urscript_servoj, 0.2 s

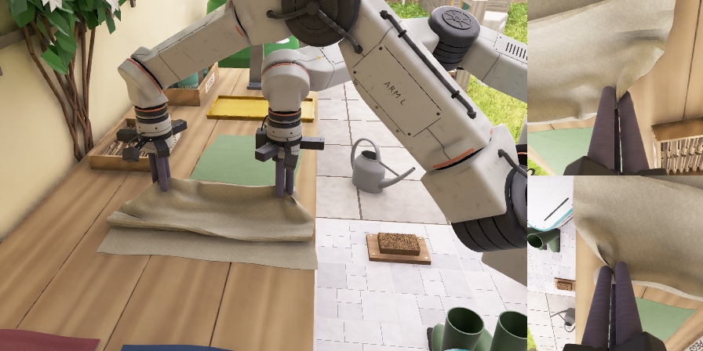R joints 112 -19 82 66 83 102 -143, 474 292 912, 0 1 -100, -23 97 1, 9. L joints 141 14 -17 77 20 -72 -48, 659 477 912, 0 0 -100, 71 70 0, 9. Torso joints 600. Camera -115 807 1417, 67 -53 -51, -62 -78 -1
servoj([1.9497, -0.3252, 1.4226, 1.1584, 1.4545, 1.7728, -2.4905]) # right
rq_move(235) # right
servoj([2.4527, 0.2506, -0.2934, 1.3352, 0.3566, -1.2642, -0.8307]) # left
rq_move(234) # left
set_torso([0.600])

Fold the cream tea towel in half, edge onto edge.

servoj([1.9504, -0.3282, 1.4215, 1.1555, 1.4546, 1.7748, -2.4917]) # right
rq_move(246) # right
servoj([2.4514, 0.2501, -0.2946, 1.3353, 0.3567, -1.2622, -0.8278]) # left
rq_move(245) # left
